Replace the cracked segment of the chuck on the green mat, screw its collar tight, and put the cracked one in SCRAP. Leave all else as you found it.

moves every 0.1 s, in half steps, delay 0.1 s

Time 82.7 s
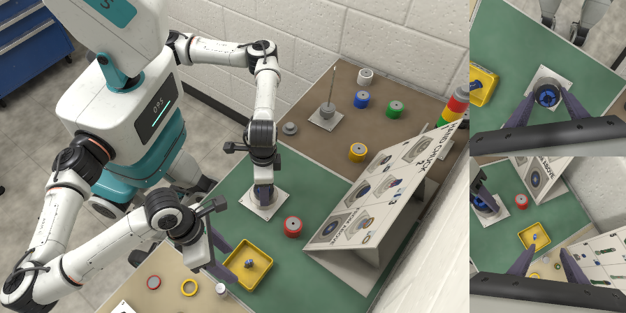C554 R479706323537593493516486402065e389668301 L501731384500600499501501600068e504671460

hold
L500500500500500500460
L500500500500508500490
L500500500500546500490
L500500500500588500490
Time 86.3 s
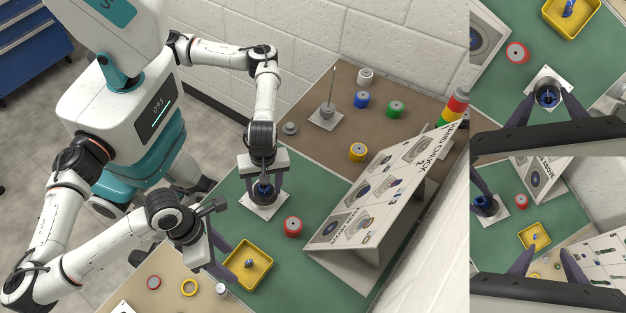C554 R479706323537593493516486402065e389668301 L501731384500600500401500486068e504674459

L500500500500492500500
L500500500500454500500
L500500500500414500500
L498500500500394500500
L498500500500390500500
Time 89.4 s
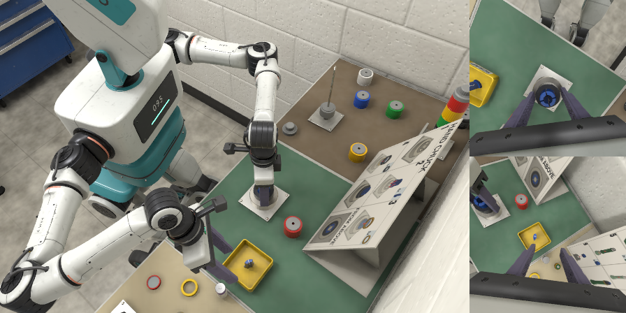C554 R479706323537593493516486402065e388667301 L500731384500600500501500600061e504672459

L500500500498502500490
L500500500498508500490
L500500500500546500490
L500500500498588500500
L500500500498606500500
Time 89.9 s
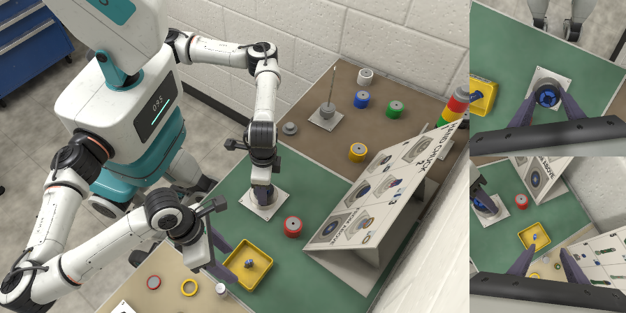C554 R479706323537593493516486402065e388667301 L500731385500600500525500597059e504672459

L500500500498608500500
L500500500498610500500
L500500500498610500500
L500500500500610500500
L500500500500610502500
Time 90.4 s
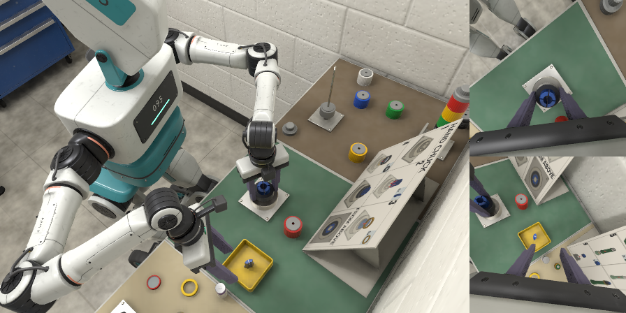C554 R479706323537593493516486402065e388667301 L500731384500600500596500528059e504672459

L500500500500610502500
L502500500500610502500
L502500500500610502500
L502500500500608502500
L502500500500608502500
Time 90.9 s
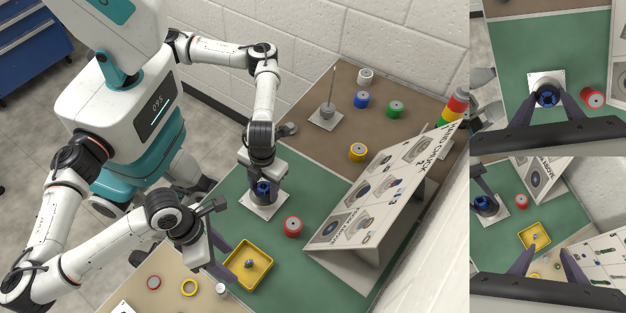C554 R479706323537593493516486402065e388667301 L500731384501600500573499432059e504673459

L502500500500610502500
L502500500502610500500
L502500500502610500500
L502500500502610500500
L502500500502608500500
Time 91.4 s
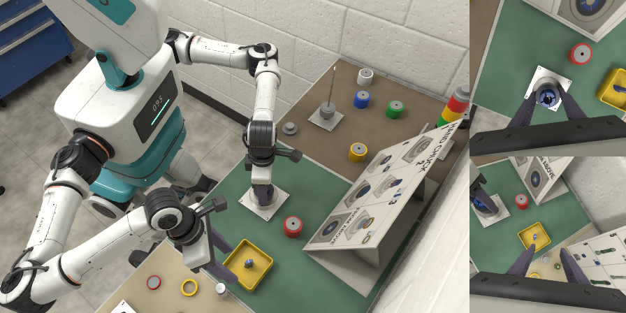C554 R479706323537593493516486402065e388667301 L500731385500600499479499402059e505673459

L502500500502608500500
L502500500502610500500
L502500500500612500500
L500500500500606500500
L502500500500570498500
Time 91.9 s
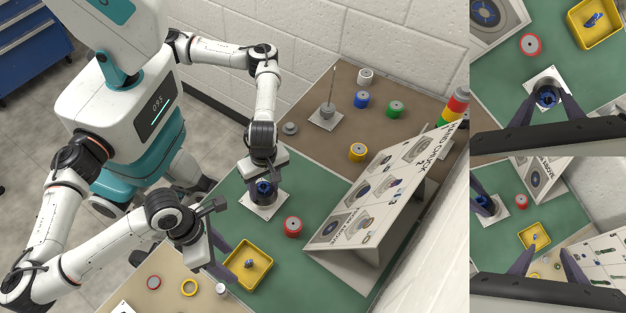C554 R479706323537593493516486402065e388667301 L500731384499600500406499465059e505674459

L500500502
hold
L500500502502506500500
hold
hold
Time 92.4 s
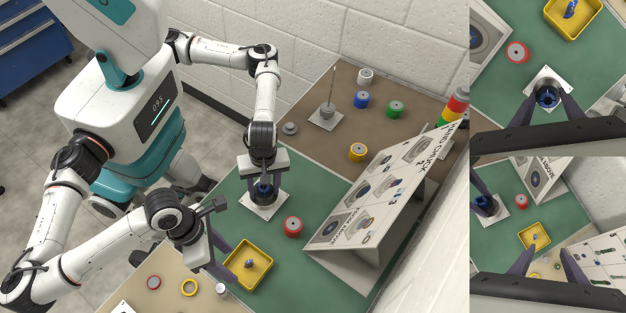C554 R479706323537593493516486402065e388667301 L500731384500600500401500483059e505674459

L500500502500504500521
hold
hold
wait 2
L500500500500502500500
L500496500500502500510
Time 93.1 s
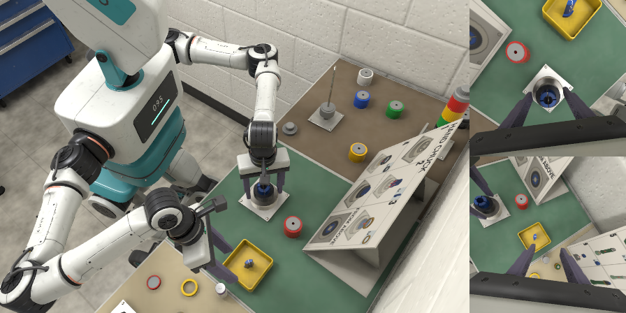C554 R479706323537593493516486402065e388667301 L501731384500600500401500485080e505673459

L500478500
L500456500
L500444500
L498440502500500498538
L496444504492500495500
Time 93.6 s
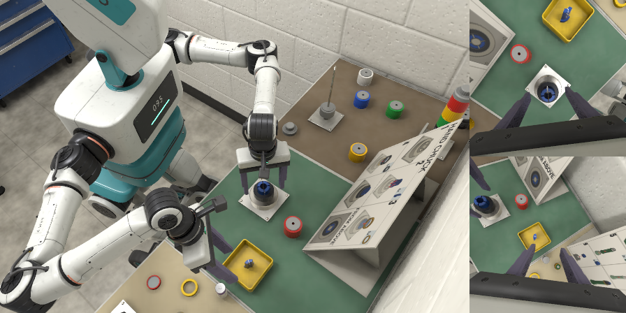C554 R479706323537593493516486402065e388667301 L501723385500600500401500486090e504669459

L495450508483500489500
L495452512477500486500
L491452513471502482500
L491452515468502480500
L489454517471502482500
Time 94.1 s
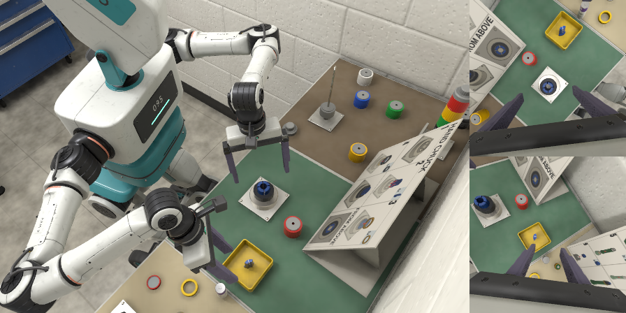C554 R479706323537593493516486402065e388667301 L499709387511598482401509486128e507663470

L491464513477500486500
L495476508485500489500
L498488504
L500496500498500500500
hold
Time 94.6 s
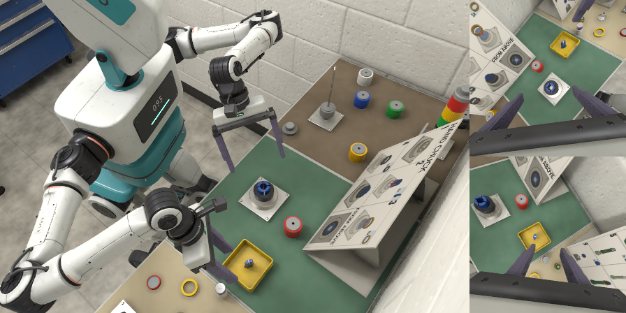C554 R479706323537593493516486402065e388667301 L497701390523591465403519484128e508661480

hold
hold
hold
hold
hold
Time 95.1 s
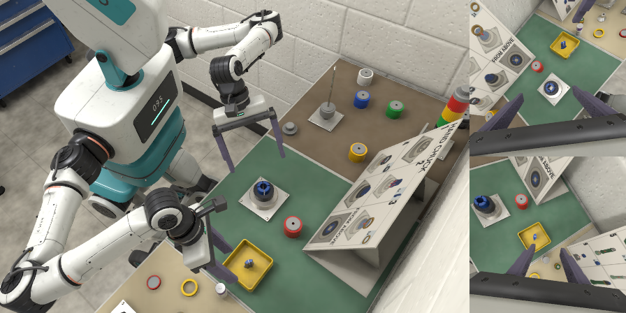C554 R479706323537593493516486402065e388667301 L497701390523591464403518484128e508662481

hold
hold
hold
hold
hold
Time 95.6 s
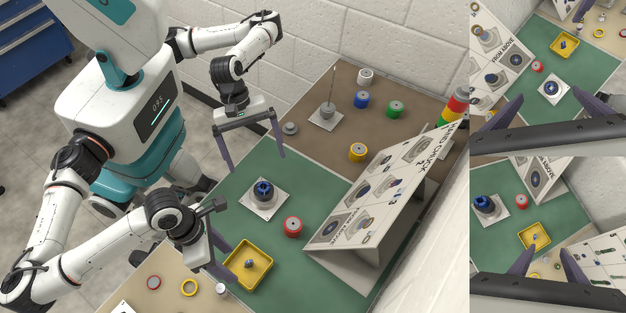C554 R479706323537593493516486402065e388667301 L497701390523591464403518484128e508662481

done
